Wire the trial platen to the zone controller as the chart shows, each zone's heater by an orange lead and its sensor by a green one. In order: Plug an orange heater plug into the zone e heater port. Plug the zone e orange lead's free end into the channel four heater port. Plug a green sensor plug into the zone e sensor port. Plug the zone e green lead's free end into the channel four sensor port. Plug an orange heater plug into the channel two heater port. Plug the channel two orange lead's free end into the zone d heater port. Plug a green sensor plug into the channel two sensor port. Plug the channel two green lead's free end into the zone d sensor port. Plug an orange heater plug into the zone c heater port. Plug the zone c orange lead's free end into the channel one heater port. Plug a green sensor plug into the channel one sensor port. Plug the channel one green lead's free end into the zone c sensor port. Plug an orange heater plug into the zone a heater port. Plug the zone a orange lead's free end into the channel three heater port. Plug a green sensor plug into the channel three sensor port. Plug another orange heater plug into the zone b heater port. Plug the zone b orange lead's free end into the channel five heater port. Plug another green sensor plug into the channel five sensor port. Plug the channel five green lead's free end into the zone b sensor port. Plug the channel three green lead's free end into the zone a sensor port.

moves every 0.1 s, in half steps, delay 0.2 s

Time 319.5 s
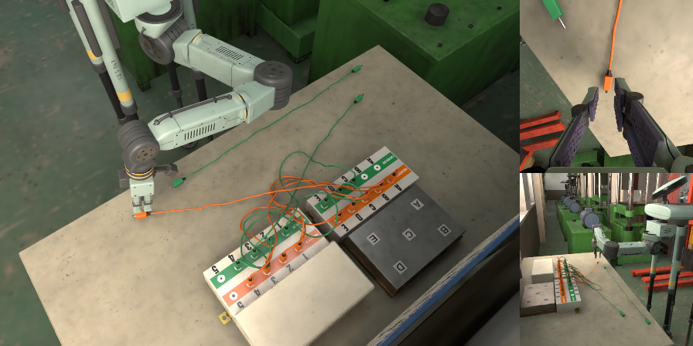C559 R425733371480598494529500404021e508689429

R499506498
R498514497500502500500
R495528496500510500500
R494538494500516500500
R497544495501514502500
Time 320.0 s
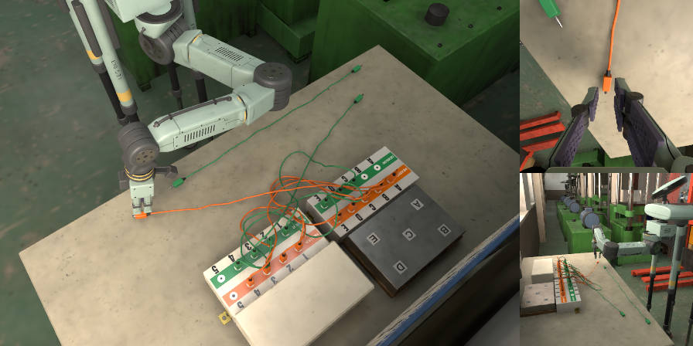C559 R425734370480598494527500404021e508689429

R497544495
R499534498e500512500
R499520498
R500508500
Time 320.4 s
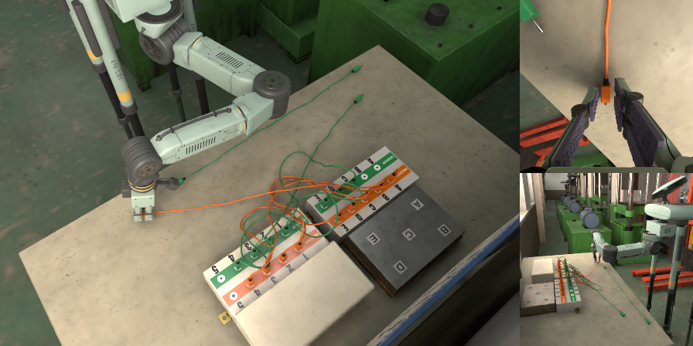C559 R424743369479598497520501402021e507695427

hold
R500500500
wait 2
R501500502
hold
R501500502
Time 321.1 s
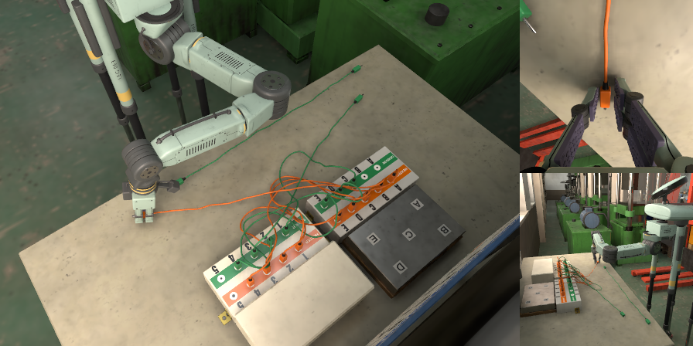C559 R424745369479598496520500402021e507696427

hold
hold
hold
R500500500500500500479
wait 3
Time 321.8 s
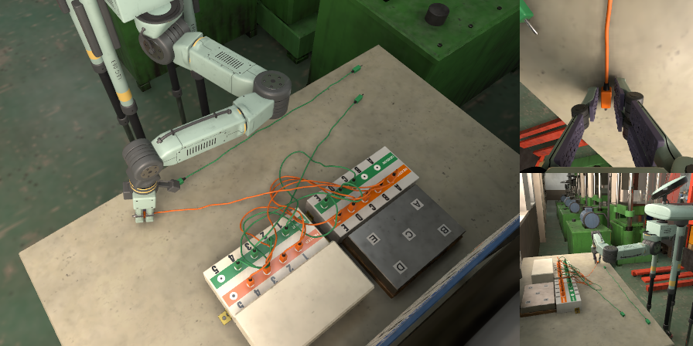C559 R424745370479598496520500402020e507696428

hold
hold
hold
hold
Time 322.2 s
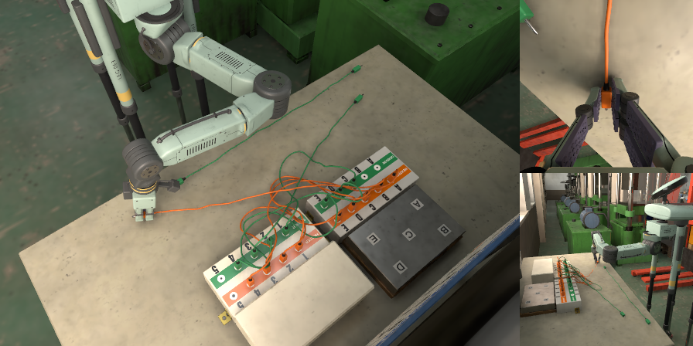C559 R424745370479598496520500402013e507696428

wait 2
R502492499499502498500
R503480498
R510462491496506493500
R522452483493510486500
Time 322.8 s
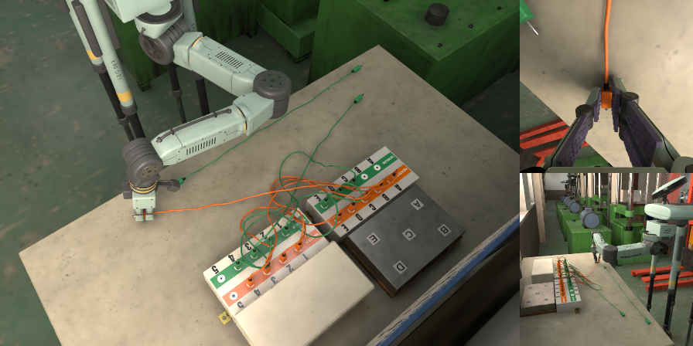C559 R425744369480598496519500402013e507695428

R531448474490516478500
R538448470488520472500e486440490
R543454466487522470500e486440493
R544456465487524470500e486448497
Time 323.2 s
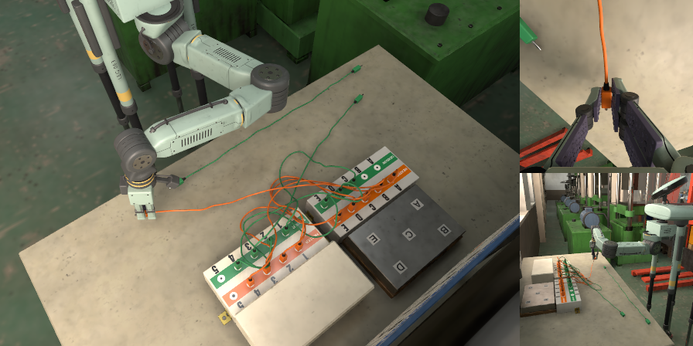C559 R430734365491599492510493401013e506688426

R544462465487522473500e489458502
R546464464485522471500e492460506
R549464462485522471500e493462504
R548468460485524471500e494468506
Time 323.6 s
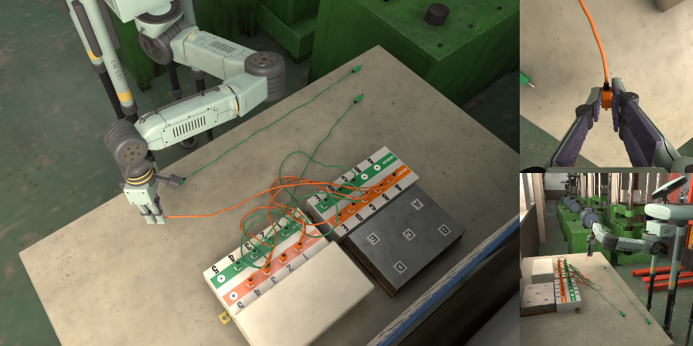C559 R439725358509598482491483402013e503677426

R550470456485524471500e496470508
R552472455485522471500e497474509
R554470451485522471500e498476511
R556472448485522471500e501480512
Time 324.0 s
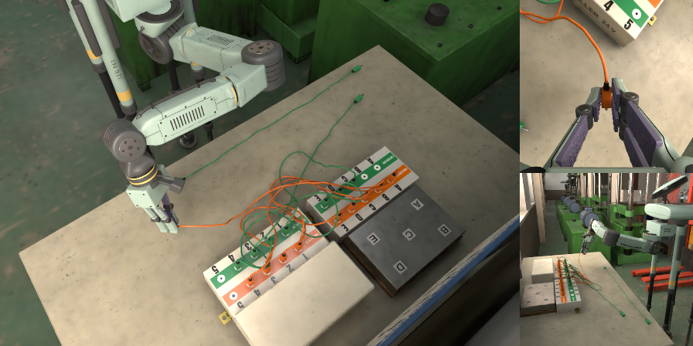C559 R450718349525592470470478407013e502670427

R561478447484520470500e503486512
R557486449484520470500e507506507
R551494454484518470500e511524502
R544498458482516469500
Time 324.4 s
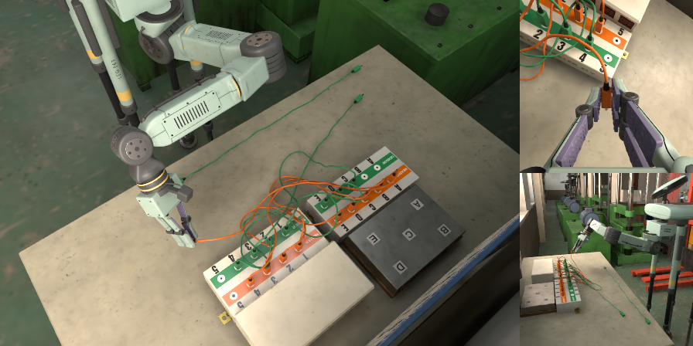C559 R462713338538581456451477416013e502666429

R537502465480514467500
R530504473482514466500
R526508475483512468500
R524512474483512468500
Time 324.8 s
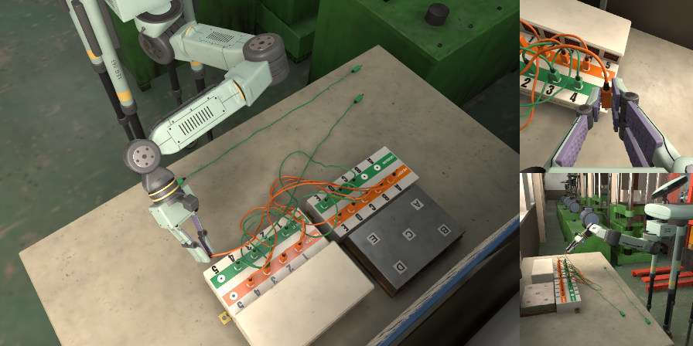C559 R471713330549565442437481425013e504669430

R520514477483512468500
R519516478482514466500
R519520478484512465500
R518524476486510468500
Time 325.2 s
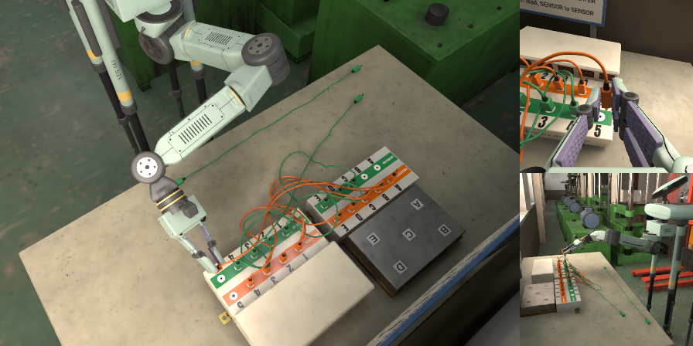C559 R476715324557544430427489433013e504669430

R518532473488510475500
R523536473489508481500
R522528478
R514518485
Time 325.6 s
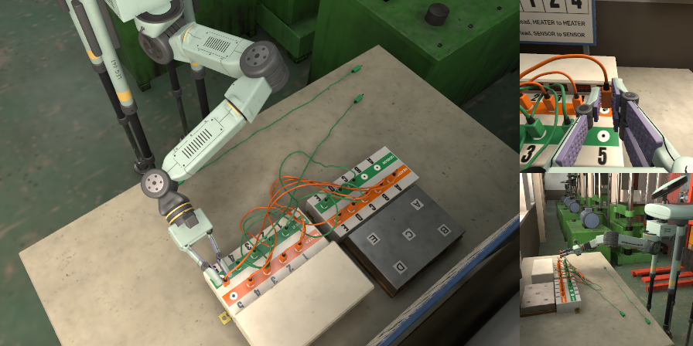C559 R480721319558524423420498439013e503672427

R507508493500500500500
hold
hold
hold
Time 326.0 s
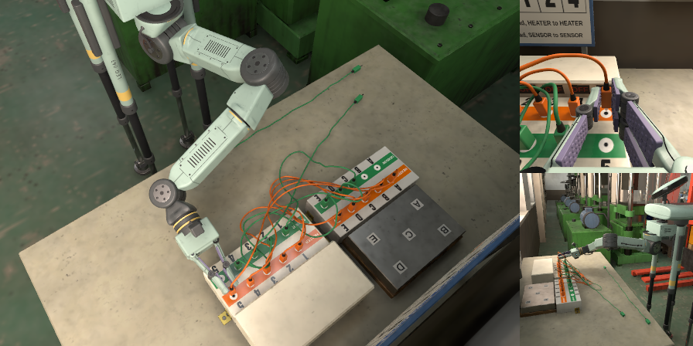C559 R483724316558521422420500440013e503676426

R502502499
R503506498
R502510496
R501510497
R502510499e497498495
R501510502e496498498
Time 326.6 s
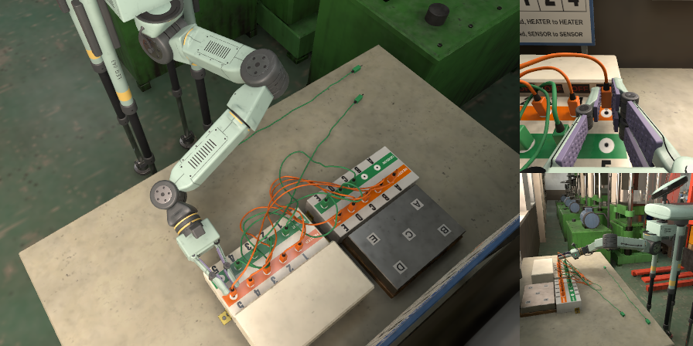C559 R483725316558521422420500440013e503677426

R500508500e499502498
R500508500
hold
hold
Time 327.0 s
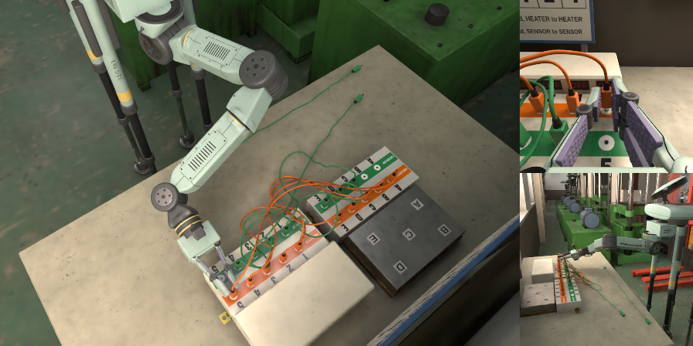C559 R483727316558521422420500440013e503677425

hold
R498506501
R498510501503500501500
R500512500
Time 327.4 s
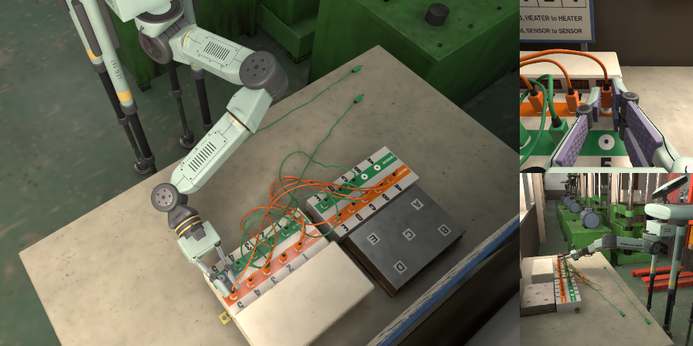C559 R483728316558521422420500440013e503677425

R500514500504500502500
R500516500
R500520500504500502500
R500522500
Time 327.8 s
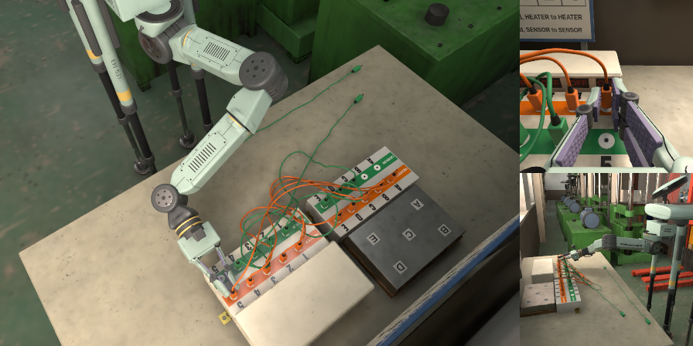C559 R483728316558521422420500440013e502678425

R500520500504500502500
hold
hold
R500512500504500502500
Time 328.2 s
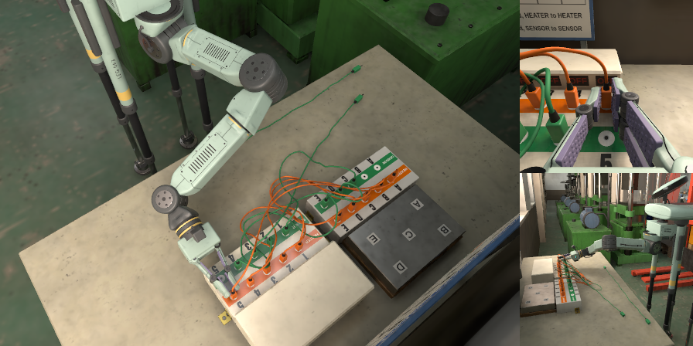C559 R483729316559521422420500440013e502679424

R500506500501500502500
R500502500
R500496500
hold
hold
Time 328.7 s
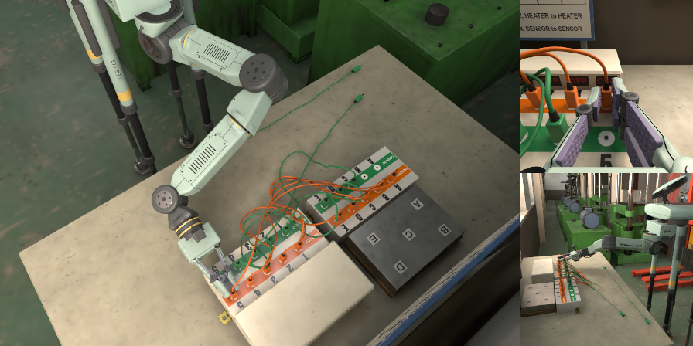C559 R483729316559521422420500440013e503679424

R498496501499500498514
R498498501499500498508
hold
hold
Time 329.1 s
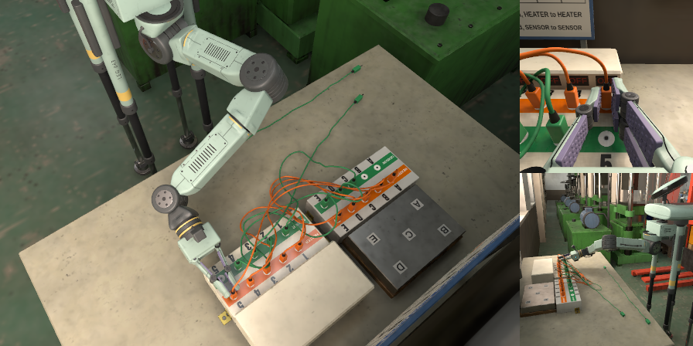C559 R483729316559521422420500440014e503678425

hold
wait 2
R497498507
R491496516
R482490527
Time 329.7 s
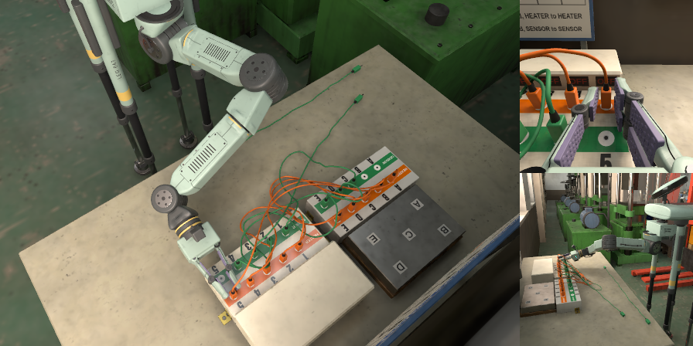C559 R483729316559521422420500440021e502678424

R474484537
R471474539
R473468535
R481474525e497476507
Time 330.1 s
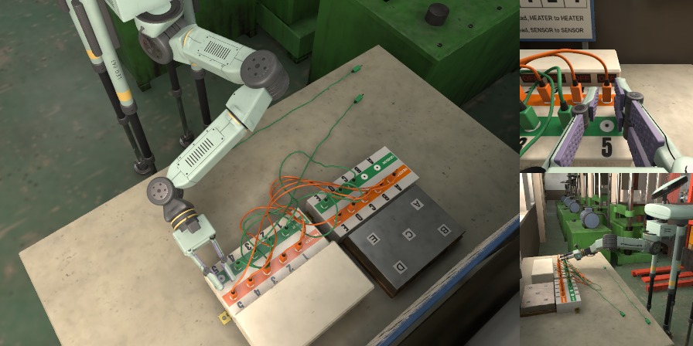C559 R479727321558521422420500440021e503677426

R490484514
R496492505
hold
hold
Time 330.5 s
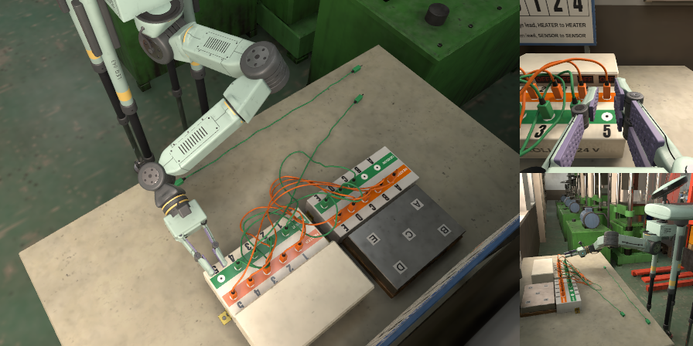C559 R475722327558521422420500440021e503672428

R494498506
R491494516501500502500
R486488529504500509500
R484484540508500519500
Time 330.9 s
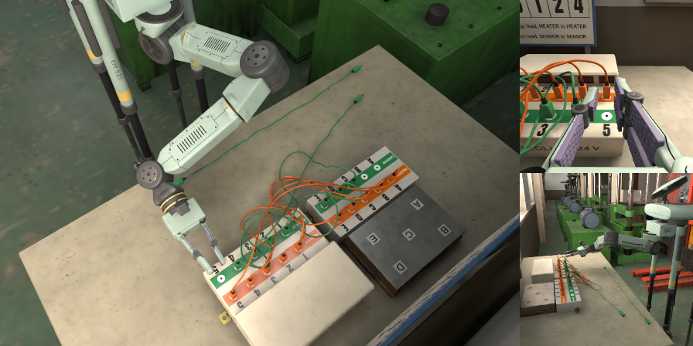C559 R474721328558521422420500440021e503672428

R484486544512500528500
R490492546514498532500
R490498543515496533500
R492500542516496535500e522498540
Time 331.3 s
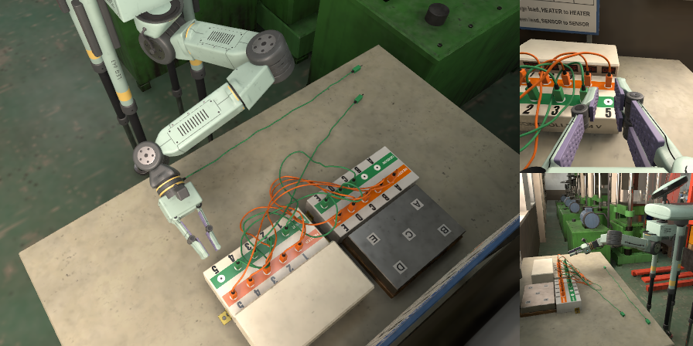C559 R471718336554535423420492440021e506670433

R494500541516494535500
R496500541518492534500
R495502542517490532500
R495502542517488532500
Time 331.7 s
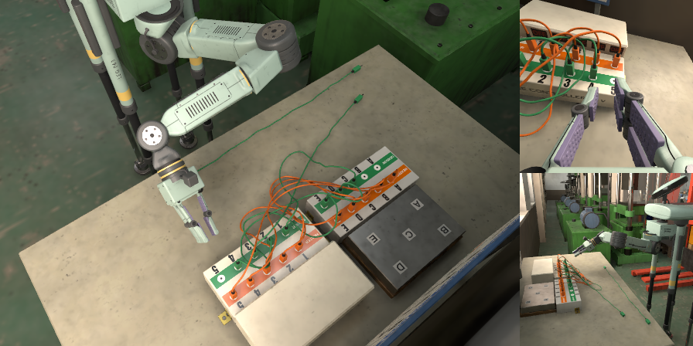C559 R469718345546556431427480435021e511669442

R493504543517486532500
R493504543516484530500
R491504544516482528500
R490504543516478528500e504506509
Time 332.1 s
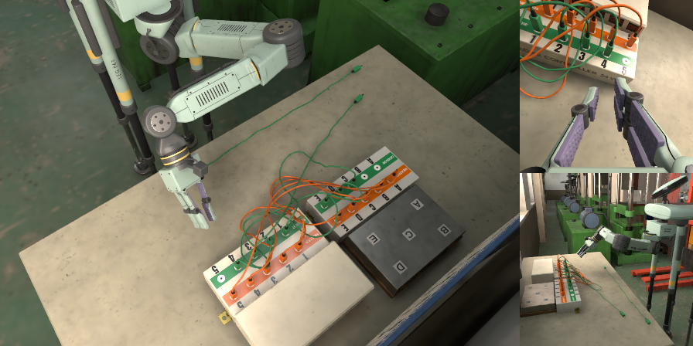C559 R468719355536573442438472426021e515672448

R489506544516476528500e504504507
R489504544515474526500
R487504542511472524500
R486506541510472522500
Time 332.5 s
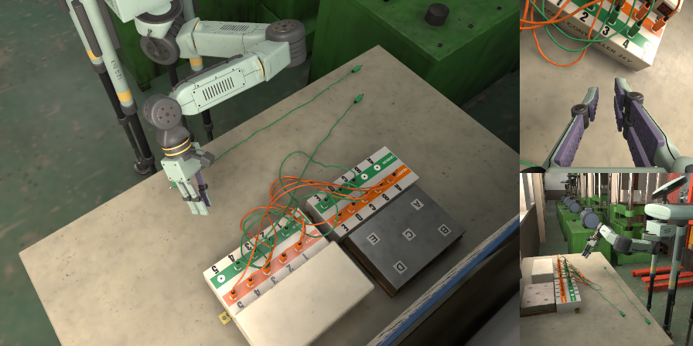C559 R466719364528585456457470415021e516674450

R486506536510472522500
R485506534510470522500
R485506534510468522500
R486506533509470520500e503506508
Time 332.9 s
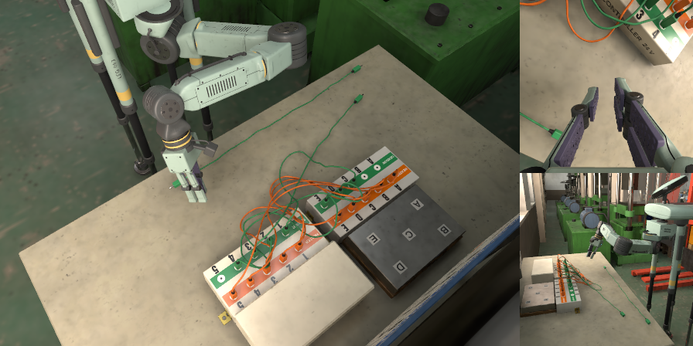C559 R463720372521592467481471406021e517677451

R485506532509470520500
R482504531506470520500
R481504530506470520500
R481506532507470522500
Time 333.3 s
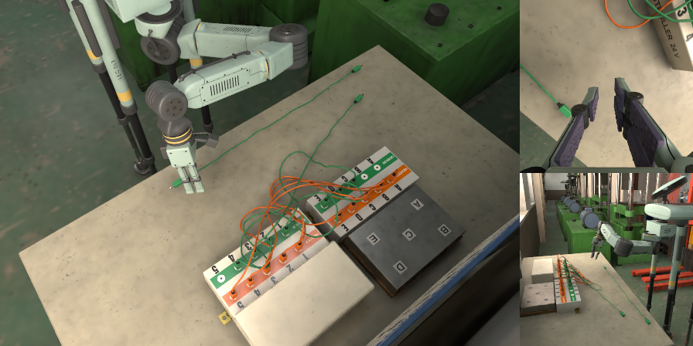C559 R459722380513596477507476403021e518679453

R480508531507468522500
R479510529506468520500
R477510527506470520500e507510517
R476510528506470523500
